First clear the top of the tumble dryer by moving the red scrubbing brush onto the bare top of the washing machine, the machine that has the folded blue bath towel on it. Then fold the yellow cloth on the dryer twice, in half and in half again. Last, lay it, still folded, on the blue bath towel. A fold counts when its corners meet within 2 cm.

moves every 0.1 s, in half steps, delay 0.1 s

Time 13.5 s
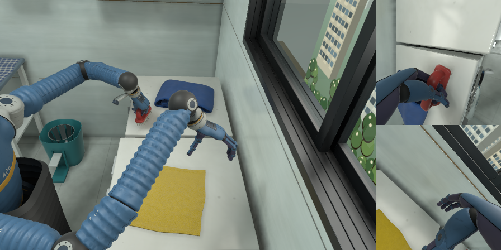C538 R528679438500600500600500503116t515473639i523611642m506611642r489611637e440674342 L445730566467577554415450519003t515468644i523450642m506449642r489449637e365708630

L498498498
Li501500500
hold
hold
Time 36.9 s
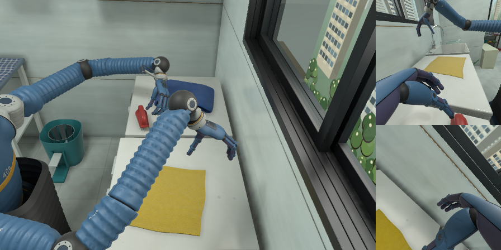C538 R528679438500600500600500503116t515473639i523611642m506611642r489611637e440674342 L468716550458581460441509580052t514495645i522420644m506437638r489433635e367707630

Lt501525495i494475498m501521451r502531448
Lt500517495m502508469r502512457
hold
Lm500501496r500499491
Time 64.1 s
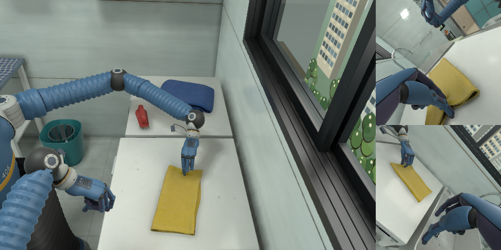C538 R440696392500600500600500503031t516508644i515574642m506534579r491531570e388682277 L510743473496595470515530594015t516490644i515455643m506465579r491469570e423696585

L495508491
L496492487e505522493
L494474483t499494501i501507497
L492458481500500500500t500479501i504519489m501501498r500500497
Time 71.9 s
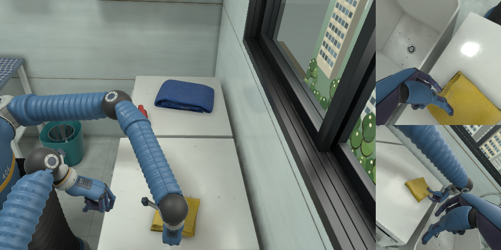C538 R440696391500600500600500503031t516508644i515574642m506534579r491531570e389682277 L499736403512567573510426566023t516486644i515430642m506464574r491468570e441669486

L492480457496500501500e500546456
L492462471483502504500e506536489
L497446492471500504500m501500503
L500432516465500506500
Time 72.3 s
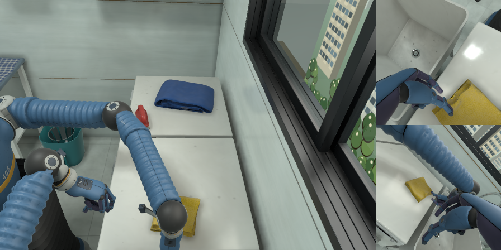C538 R440696391500600500600500503031t516508644i515574642m506534579r491531570e390682277 L498729395510575566512434574022t516486644i515432642m506464576r491468571e442674487

L500440528463500505500m500500503
L504458535461494503500
L507478539462488501500
L508492549464486501500e509534600
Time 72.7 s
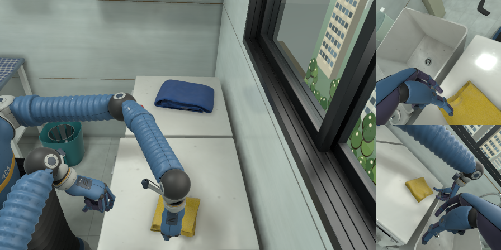C538 R440696392500600500600500503031t516508644i515574642m506534579r491531570e389682277 L498722399508588546511453588022t516486644i515432642m506464577r491468570e445677506

L509496558464488501500e504536605
L508496564464488499500t499500500
L508502566462486499500
L508500566462486501500
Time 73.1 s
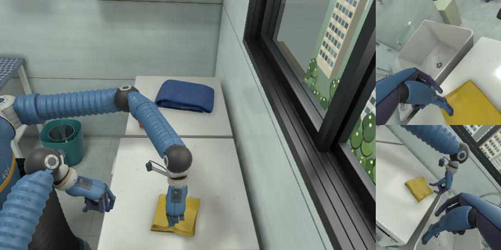C538 R440696391500600500600500503031t516508644i515574642m506534579r491531570e389682277 L500722410505597523502477597023t516486644i515432642m506464577r491468571e444685531

L510502566464486501500
L510502564464488501500e480562594
L508504564464488499500
L508502566464486499500
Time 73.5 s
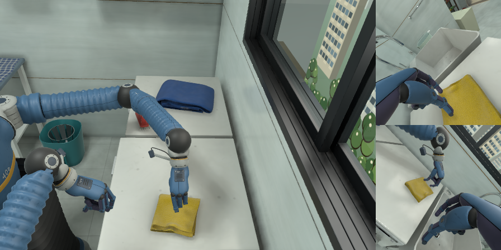C538 R440696391500600500600500503031t516508644i515574642m506534579r491531570e389682277 L502723423505600493492507599023t516486644i515432642m506464577r491468571e439697553

L508504564464486501500
L507506555462488501500
L504510547464486499500e461572568
L504522549466482496500e457564569
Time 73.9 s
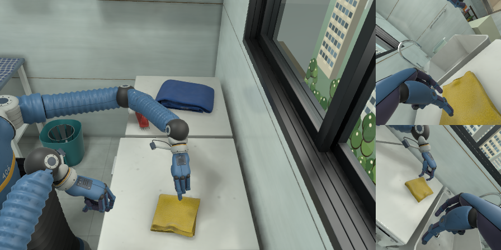C538 R440696392500600500600500503031t516508644i515574642m506534579r491531570e389682277 L504725433507594468482533593023t516486644i515432642m506464577r491468571e431712570

L503530555472478494500
L502536549476478495500
L500528532482482496500
L498518514490490499500
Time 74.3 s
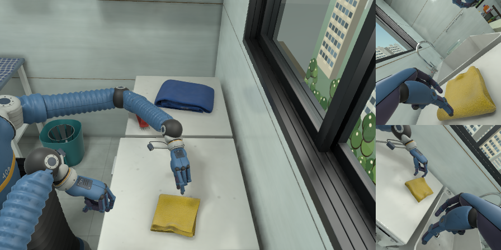C538 R440696392500600500600500503031t516508644i515574642m506534579r491531570e388682277 L505730441516588455472548583023t516486644i515432642m506464577r491468571e422721582

L498504504496496499500
L496498499
hold
hold
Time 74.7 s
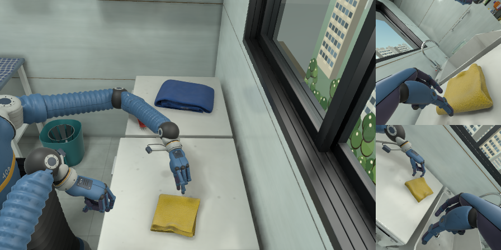C538 R440696391500600500600500503031t516508644i515574642m506534579r491531570e389682277 L505732442518586453469550581023t516486644i515432642m506464577r491468571e421722584

Le504484501
Le505454507
Le505434511
Le505430507
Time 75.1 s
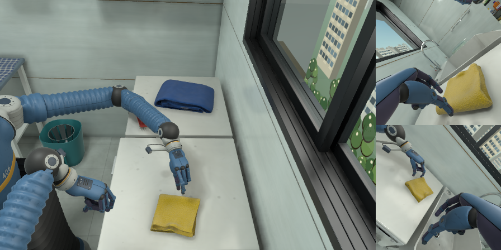C538 R440696391500600500600500503031t516508644i515574642m506534579r491531570e388682277 L505732441518586453469550581023t516486644i515432642m506464577r491468571e421713585

Le503430506
Le504432502
Le504436499
Le502440496
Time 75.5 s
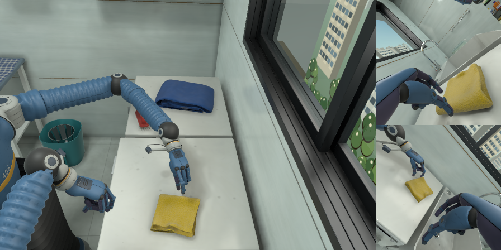C538 R440696391500600500600500503031t516508644i515574642m506534579r491531570e389683277 L505732442518586453469550581023t516486644i515432642m506464577r491468570e422698587

Le503440492
Le503444490
L498498502e503454490
Le504456488
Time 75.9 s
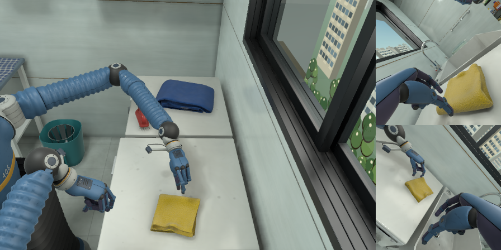C538 R440696391500600500600500503031t516508644i515574642m506534579r491531570e388682277 L505732442518586453469550581023t516486644i515432642m506464577r491468571e421685586

Le504458486
hold
hold
hold
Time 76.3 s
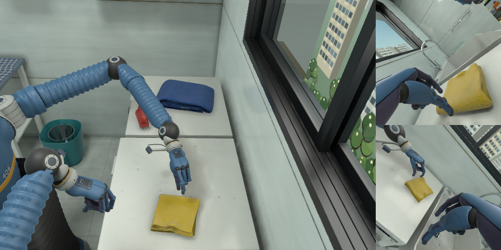C538 R440696391500600500600500503031t516508644i515574642m506534579r491531570e389683277 L505732442518587453469550581023t516486644i515432642m506464577r491468571e421679585

hold
hold
L498508500498498498500t499501500i500498500
L498522500494498497500t499505500i500494500
L498530500492500497500i500494500e506556503
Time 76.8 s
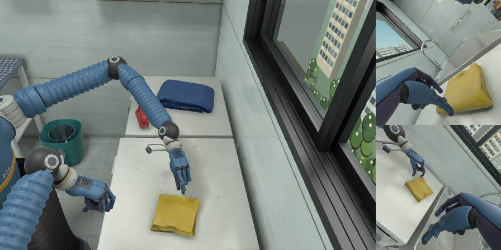C538 R440696391500600500600500503031t516508644i515574642m506534579r491531570e389683277 L505734441519586452469551580024t516487644i515431642m506464577r491468571e422681585

L498528500492500497500
L498526498492500497500m500501502
L496526498492500497500
L498516500
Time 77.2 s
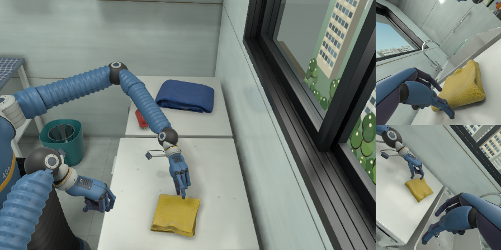C538 R440696391500600500600500503031t516508644i515574642m506534579r491531570e388682277 L505740441520583447470556577030t515490644i515426642m506465579r491468571e422691587

hold
Lt499502499
L498506498498500500500
Lt499503499
L498508498t499497500i500503500
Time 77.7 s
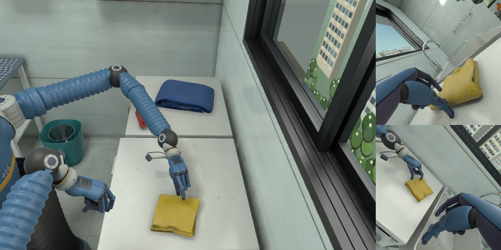C538 R440696391500600500600500503031t516508644i515574642m506534579r491531570e388683277 L505740441521582447470557577029t515490644i515426642m506465579r491468571e421692587

L499510494t499495500i500505500
L501512492i500505500
L501510490t500495500i500505500
L499510492t499495500i500505500m501502501
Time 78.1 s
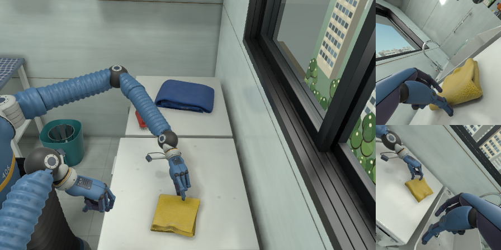C538 R440696392500600500600500503031t516508644i515574642m506534579r491531570e388683277 L506741440521582447470557577021t515484644i515432642m506464579r491468571e422692586

L499510492t499495500i500505500
L499510492t499495500i500505500
L499510492t499495500i500505500
L499512492t499495500i500505500
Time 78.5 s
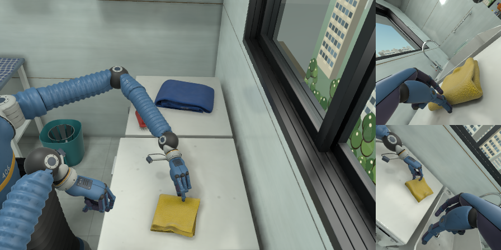C538 R440696392500600500600500503031t516508644i515574642m506534579r491531570e388683277 L506742439521582447470557577012t516478644i515438642m506464579r491468571e423693585

L499512492t499495500i500505500
L501512492t499495500i500505500
L501510492t499496500i500505500
L501510492t498496500i500506500
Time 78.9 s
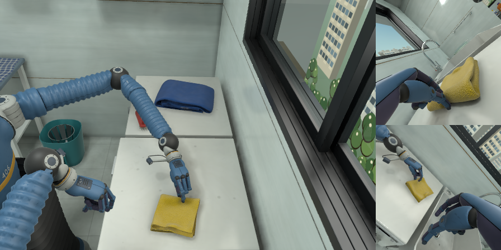C538 R440696392500600500600500503031t516508644i515574642m506534579r491531570e388683277 L507743438521582447470557577003t517472644i515443643m507464579r491468571e423694584

L501510494t498496499i500506499
L499510496i500507499
L499510496t498495499i500507499
Lt499496500i501507498
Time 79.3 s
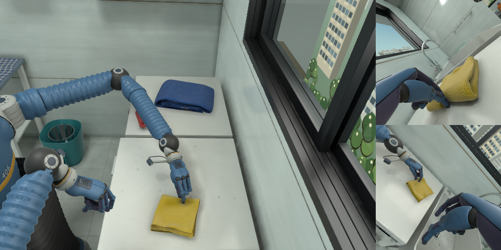C538 R440696391500600500600500503031t516508644i515574642m506534579r491531570e388683277 L507743437521582447470557577000t516470644i515446643m507464579r491468571e424694584

Lt499487499i502515494m500501498r500500497
Lt500479498i503522490m500500496r500500496
Lt501477497i504523489
L499504504t501477497m500500496r500499496
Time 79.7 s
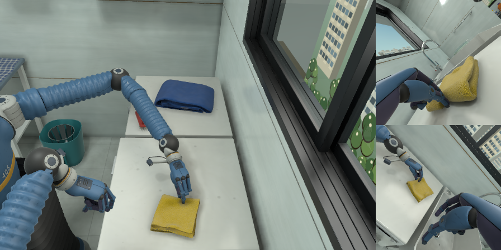C538 R440696391500600500600500503031t516508644i515574642m506534579r491531570e388683277 L507743437521582447470557576000t516468644i515447643m506464578r491468567e424694584

L502496514m500500496
L501488524m500500496r500499496
L502482533m500500496r500499497e490506515
L502480533m500500496r500499497
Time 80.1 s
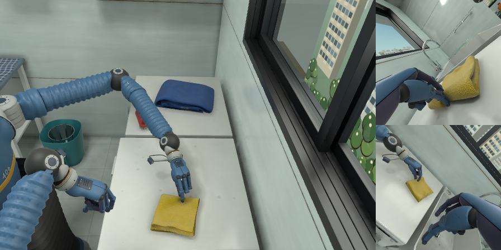C538 R440696391500600500600500503031t516508644i515574642m506534579r491531570e389682277 L508742441521582447470557576000t518467644i520447644m506463574r491467562e422695587

L502480529m500500496r500499497
L501484522m500500496r500499497
Lr500499498
Lm501499496r500498499
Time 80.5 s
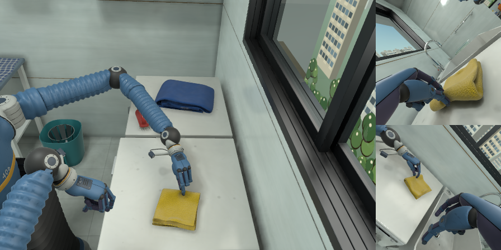C538 R440696391500600500600500503031t516508644i515574642m506534579r491531570e388682277 L508739445521582446470557576000t518467644i520447644m506463570r491466558e420695589

hold
Lm500500497
hold
Lm500501497
hold
L498496500
hold
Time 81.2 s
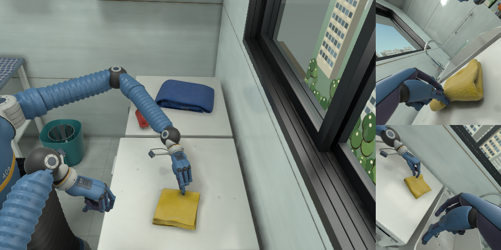C538 R440696391500600500600500503031t516508644i515574642m506534579r491531570e388682277 L508739445521582446470557576000t518467644i520447644m506463567r491464558e420695589

hold
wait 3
L501494526506498503500
L503492551511494506500
L503488567515492506500
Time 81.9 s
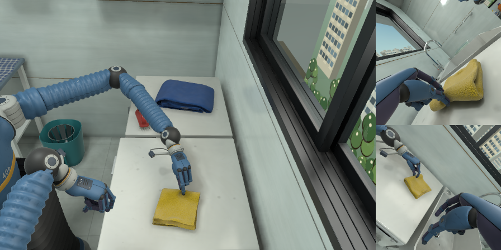C538 R440696391500600500600500503031t516508644i515574642m506534579r491531570e389682277 L509739448520584449468555577000t518467644i520447644m506463567r491464558e418690591

L503492571517492506500e480438518
L504492577515492506500e475444521
L501492583513494506500e470464528
L500490593510496503500e462496542
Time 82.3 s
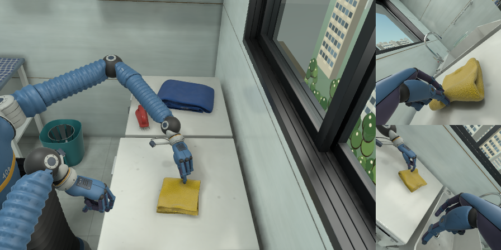C538 R440696391500600500600500503031t516508644i515574642m506534579r491531570e388682277 L509739464519589459462545580000t518467644i521447643m506463567r491464558e412678597

L497496600e460520547
L499494605502498500500e455528551
L496494606500498500500e451532552
L497494604500498500500e451532548
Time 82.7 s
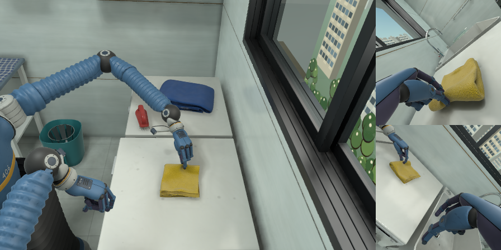C538 R440696392500600500600500503031t516508644i515574642m506534579r491531570e388683277 L509738487519591462459542581000t518467644i521447643m506463567r491464558e401682608

L497494604500498500500e452530544
L497494602e452526540
L497496604
L497494604500498500500
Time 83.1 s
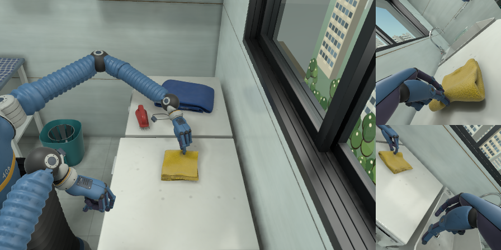C538 R440696392500600500600500503031t516508644i515574642m506534579r491531570e388682277 L508737506520590462459543580000t518467644i521447643m506463567r491464558e390688617

L497496604e460520529
L497496604e462514525
L499492603502498502500e463516523
L497492602e467514520
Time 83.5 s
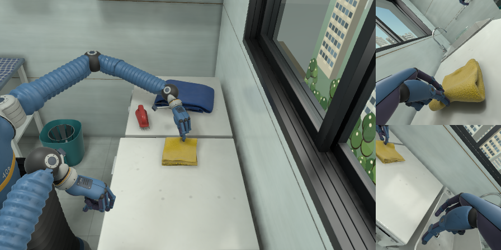C538 R440696392500600500600500503031t516508644i515574642m506534579r491531570e389683277 L508737531520590462457543580000t518467644i521447643m506463567r491464558e380691624

L497494602500498500500e467512518
L497494600500498500500e470508516
L497488598e474504513
L498484595502498500500e478506511
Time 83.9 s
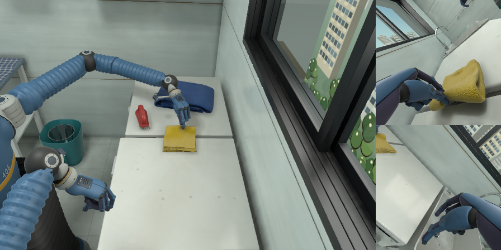C538 R440696392500600500600500503031t516508644i515574642m506534579r491531570e388683277 L507736550521590463456543579000t518467644i521447643m506463567r491464558e372693628

L499474589e483498508
L499470583
L500458577
L499462572
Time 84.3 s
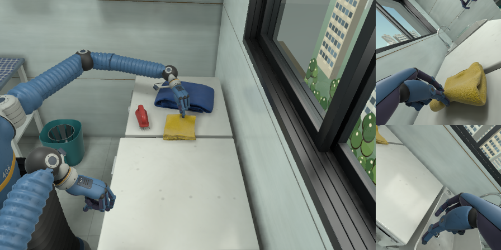C538 R440696392500600500600500503031t516508644i515574642m506534579r491531570e388682277 L507731569521590463456543579000t518467644i521447643m506463567r491464558e368692630

L499458568
L501460569e502490498
L499466568e508488497
L499474568e506496497
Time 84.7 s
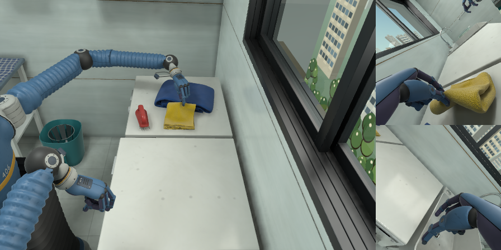C538 R440696392500600500600500503031t516508644i515574642m506534579r491531570e388683277 L507724584521591463456543579000t518467644i521447643m506463567r491464558e367691630

L499480568e513500496
L499490568e511500495
L501490567e517498492
L500494564e519504492
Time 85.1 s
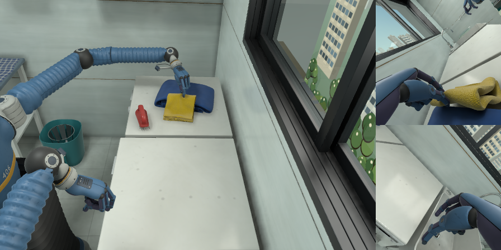C538 R440696392500600500600500503031t516508644i515574642m506534579r491531570e389683277 L507722599521590463456543579000t518467644i521447644m506463567r491464558e368691630

L500490561e517506492
L498504560e523520491
L503500557
L501496557
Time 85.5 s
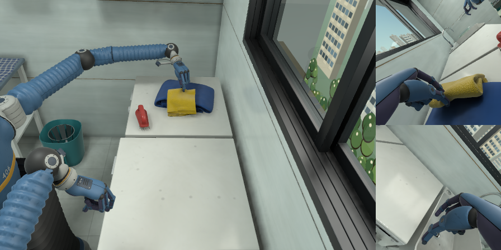C538 R440695392500600500600500503031t516508644i515574642m506534579r491531570e388682276 L508721614521590463456543579000t518467644i521447644m506463566r491464558e371693629

L497510556e528520487
L499504554
L499504552
L499502554
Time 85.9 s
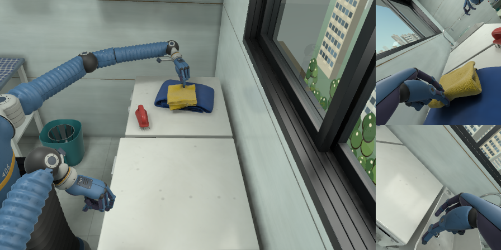C538 R440696392500600500600500503031t516508644i515574642m506534579r491531570e388682276 L508724624521590463456543579000t518467644i521447644m506463566r491464558e375695627

L499502554e537512481
L500502550e541514477
L501504542e539510477
L499496526
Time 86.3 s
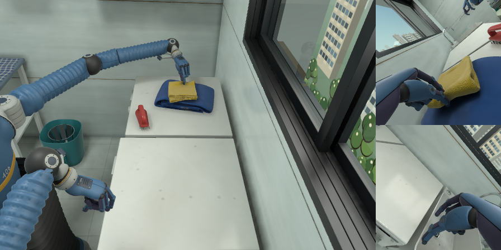C538 R440696392500600500600500503031t516508644i515574642m506534579r491531570e388683276 L508725635521590463456543579000t518467644i521447644m506463566r491464558e381697624

hold
hold
hold
hold
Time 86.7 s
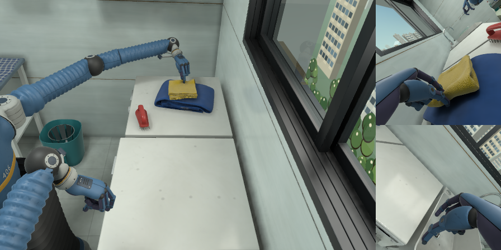C538 R440696392500600500600500503031t516508644i515574642m506534579r491531570e388683277 L508725638521591463455542579000t517467644i521447644m506463566r491464558e381697623

hold
hold
L499494496
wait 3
L499494492504498502500
L498494486507496505500
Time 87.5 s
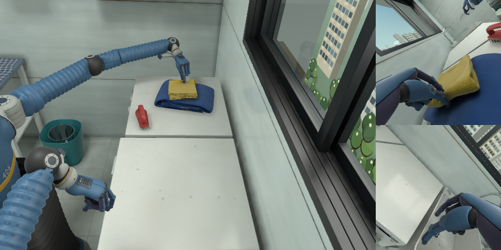C538 R440696392500600500600500503031t516508644i515574642m506534579r491531570e388683277 L508725637520591464455541579000t517467644i521447644m506463566r491464558e381697623

L498494484509496505500
L498494484511496506500
L500496484511496506500
L500496484510496503500
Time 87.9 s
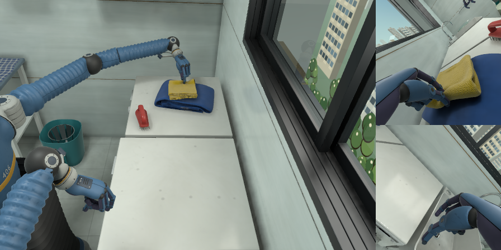C538 R440696392500600500600500503031t516508644i515574642m506534579r491531570e388683276 L508725635517594471451534580000t517467644i521448643m506463566r491464558e378695625

L499496490506496503500
L499494496
hold
hold
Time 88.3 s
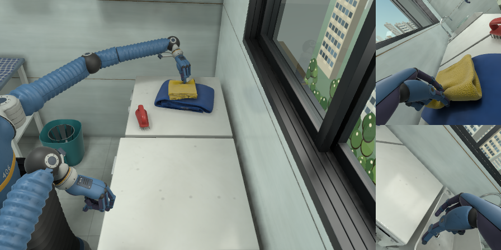C538 R440696392500600500600500503031t516508644i515574642m506534579r491531570e388683277 L508725634516595474449531580000t517467644i521448643m506463566r491464558e378695625

hold
L497496508496508498500
L500498518493514495500
L501500526491518495500
L502498529491520495500
